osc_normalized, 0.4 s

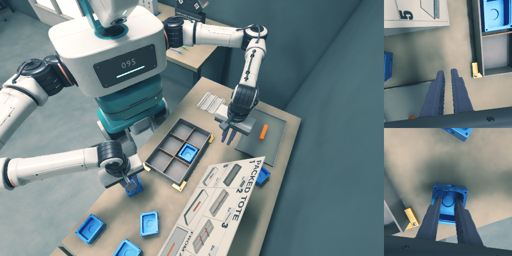R 374 -179 913, 0 0 -100, -11 -99 0, 25. L 461 215 982, 0 0 -100, -92 -39 0, 13. Base. Camera 666 -146 1629, -43 36 -83, 59 80 4

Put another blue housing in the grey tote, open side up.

[-0.045, 0.083, 0.346, 0.000, 0.000, 0.000, 0.54, 0.000, 0.000, 0.000, 0.000, 0.000, 0.000, 0.79, 0.000, 0.000, 0.000]
